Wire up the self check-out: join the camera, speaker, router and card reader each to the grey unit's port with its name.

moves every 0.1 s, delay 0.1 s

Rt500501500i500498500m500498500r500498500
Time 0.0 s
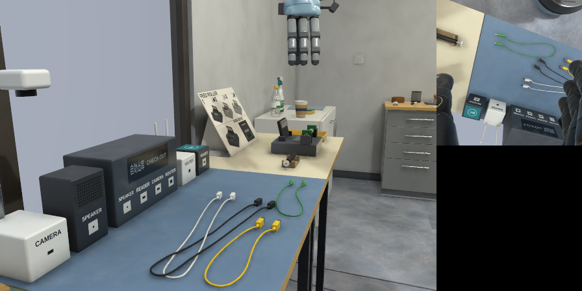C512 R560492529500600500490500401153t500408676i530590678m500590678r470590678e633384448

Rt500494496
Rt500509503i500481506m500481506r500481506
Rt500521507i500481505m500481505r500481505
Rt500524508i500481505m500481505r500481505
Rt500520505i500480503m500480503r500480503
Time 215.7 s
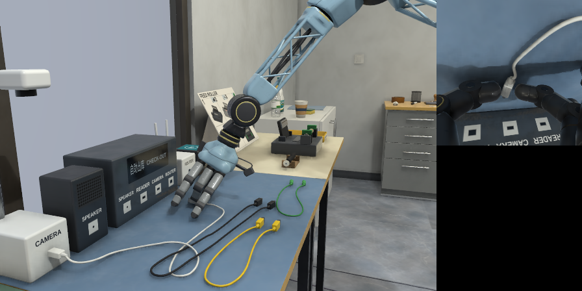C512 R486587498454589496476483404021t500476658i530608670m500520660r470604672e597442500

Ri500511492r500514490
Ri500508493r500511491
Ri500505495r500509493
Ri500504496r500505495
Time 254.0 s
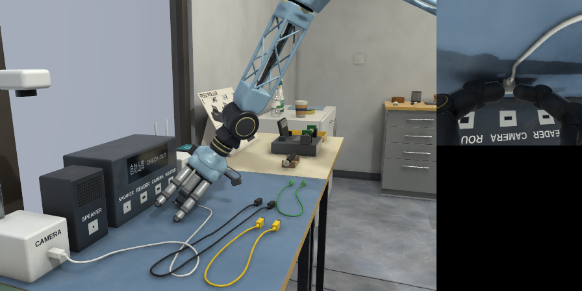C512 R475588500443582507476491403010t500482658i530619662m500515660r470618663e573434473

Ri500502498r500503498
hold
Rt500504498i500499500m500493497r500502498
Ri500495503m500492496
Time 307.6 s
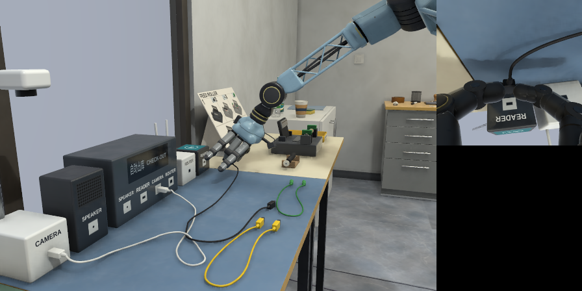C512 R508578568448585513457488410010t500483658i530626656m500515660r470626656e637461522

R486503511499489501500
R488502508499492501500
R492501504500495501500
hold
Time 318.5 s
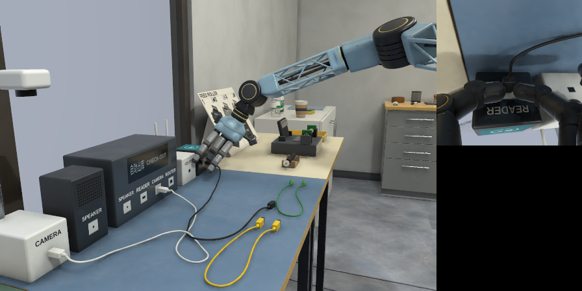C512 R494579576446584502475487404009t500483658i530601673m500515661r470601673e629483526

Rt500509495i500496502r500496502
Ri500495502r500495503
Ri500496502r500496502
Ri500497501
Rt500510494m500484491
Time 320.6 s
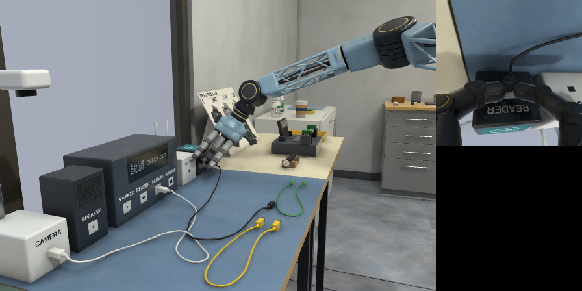C512 R494579576446584502475487404009t500483658i530624657m500515662r470626655e628482526

hold
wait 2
R497500501
R494500502
hold
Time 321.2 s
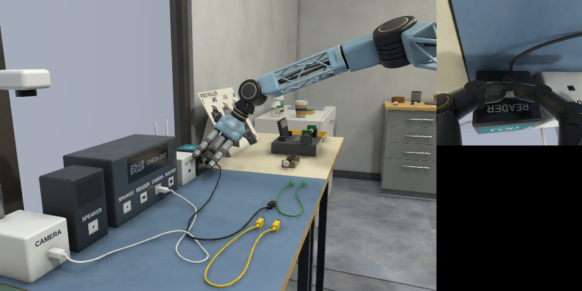C512 R493578576447584502475487404009t500484658i530624657m500516662r470626655e628482526

hold
R497501500
hold
hold
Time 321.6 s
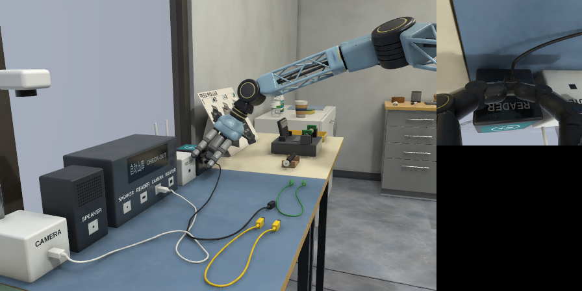C512 R492578576446584502475487404008t500485657i530624657m500516663r470626655e627483525

hold
Rt500506497i500501499m500489494
R499501500t500500499i500499500m500499500
Rt500499500i500499500m500501500
Ri500500501
Rt500498501i500501500m500502500
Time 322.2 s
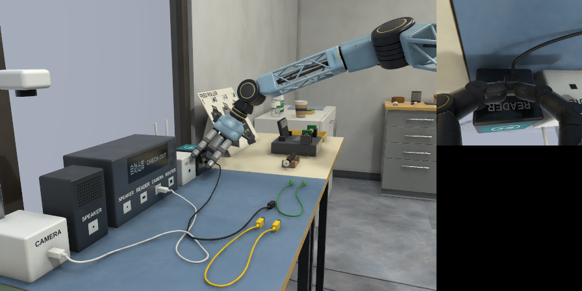C512 R492578577446584502475487404009t500484656i530623658m500517663r470626655e627483525

R500500500t500498500
Rt500494501m500504499r500499501
Rt500494501m500504498
Ri500501499m500503498
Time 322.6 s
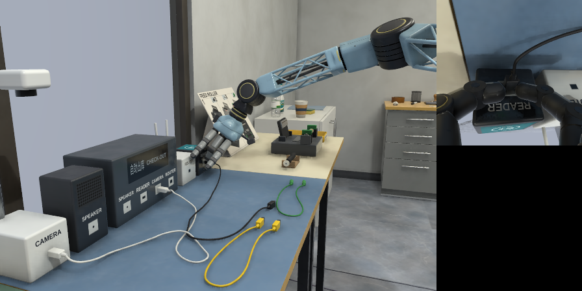C512 R492579577446584502475487404015t500481657i530624657m500519662r470626656e627483525

Rr500499501
R501500499m500500499
R503500499
R505500498
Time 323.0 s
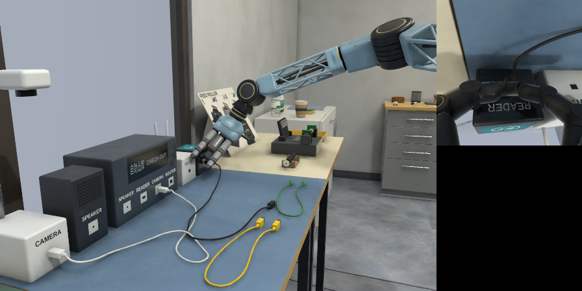C512 R492579576446584502475487404020t500478657i530625657m500521660r470625657e627483525

R507499497
R507499497
R507499497
R506501496502502500500
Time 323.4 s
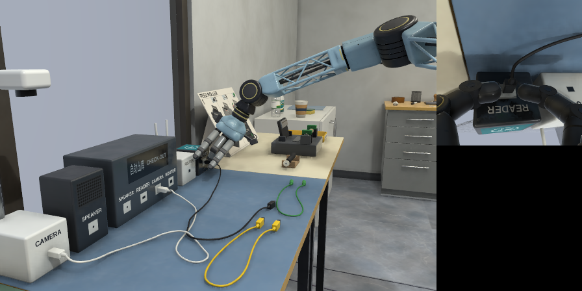C512 R495579576446584502475487404020t500478658i530625657m500521660r470625657e630482526

R505502495504504500500
R504502495504504500500
R503502496503503500500
R503502498
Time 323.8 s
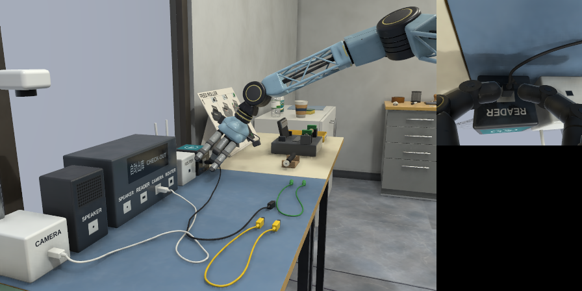C512 R497579574446584508471491405020t500478658i530625657m500521660r470625657e631475525

hold
hold
hold
hold
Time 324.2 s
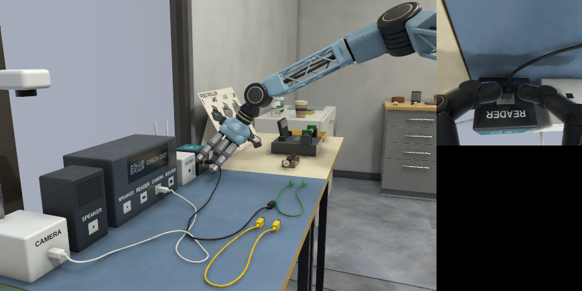C512 R497580574447584510470492405020t500478658i530625657m500521660r470625657e631474525

R498502499502503500500t500503500m500497500
R498504499504505500500t500505500m500495500e490487495
Rm500495500
Rt500504500m500495500
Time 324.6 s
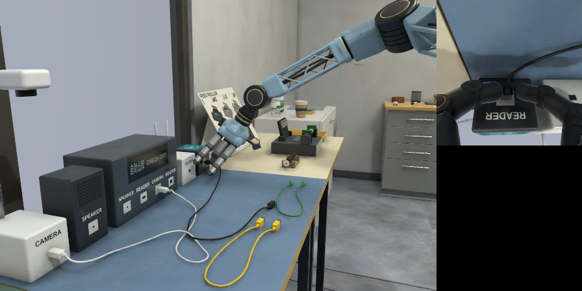C512 R497581573447584515466495406013t500481658i530625657m500517660r470625657e628471523

Rt500500499i500499501m500498499
Rt500504497i500495505m500490495r500495504
Rt500501500i500500501m500499500r500499500
R500500500t500502499i500499501m500496498r500499501
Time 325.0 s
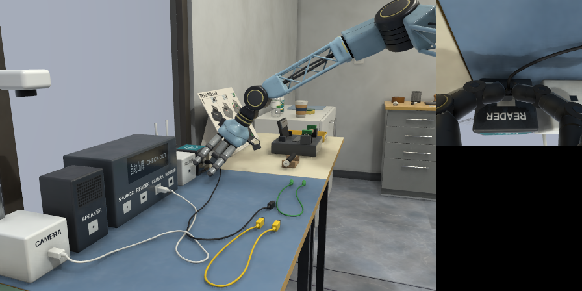C512 R497581574447584515466495406004t500484656i530623659m500510657r470622659e629470523

Rt500506498i500497502m500492496r500495504
Rt500500502i500502498m500503502r500502499
R499500500t500499502
Ri500503497
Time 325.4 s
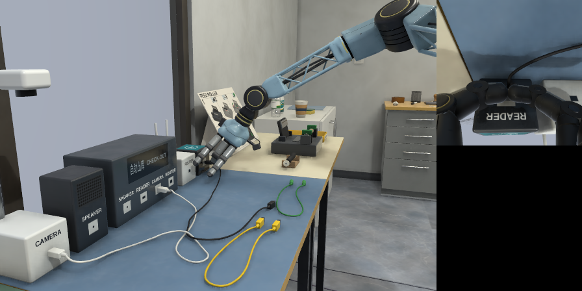C512 R497581574447584515466495406003t500485657i530621661m500511659r470624658e628471523

R498500501i500505496
R498500501
R497500501i500503497
R495500501i500504496
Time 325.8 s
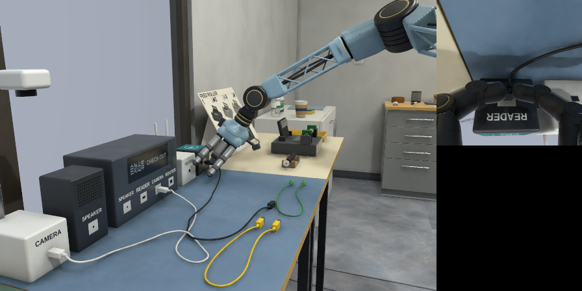C512 R497581574447584515466495406006t500484657i530622659m500514660r470625657e628471523

R494500501
R494499501
R493500501t500498502
R492500501
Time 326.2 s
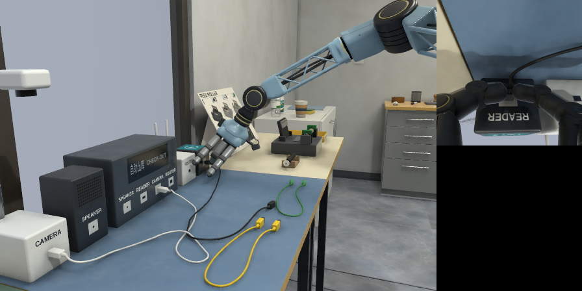C512 R496581575447584515465495406006t500485656i530621660m500514660r470625657e627472523

Rt500498503
R494500500t500498503
R493500500
Rt500497504
hold
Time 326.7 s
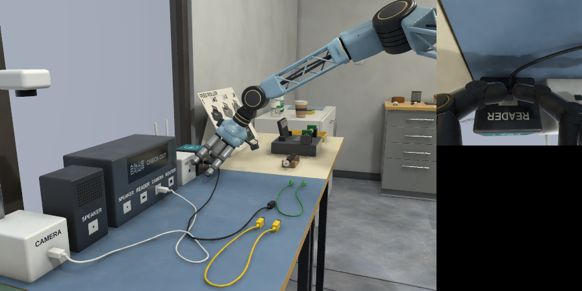C512 R495581575447584515465495406006t500485656i530621660m500514660r470625657e627472523

hold
Rt500496505
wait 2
R495500499t500491505m500504500
R497500499t500486505m500508500
R500500499t500484505
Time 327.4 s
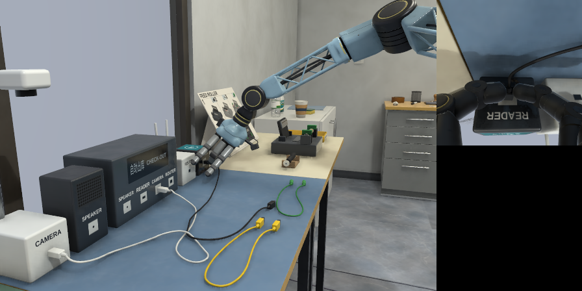C512 R495581574447584515465495406012t500482657i530621660m500517660r470625657e627471523

R501500500t500485505
R501500501t500491503
R501500499t500502498
R502500500t500506497
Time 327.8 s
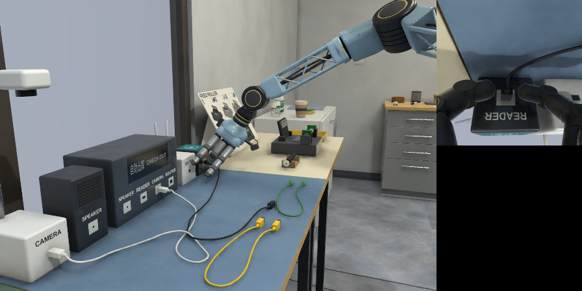C512 R495581574447584515466495406029t500470661i530621660m500522660r470625657e627471523

Rt500506497
hold
R499499499
hold
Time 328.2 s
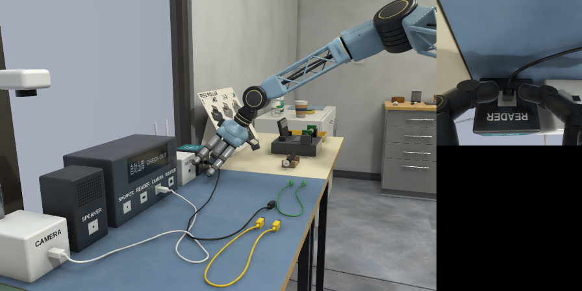C512 R496581574447584515466495406024t500475658i530621660m500522660r470625657e628471523

R499499499
hold
R499499499
hold
hold
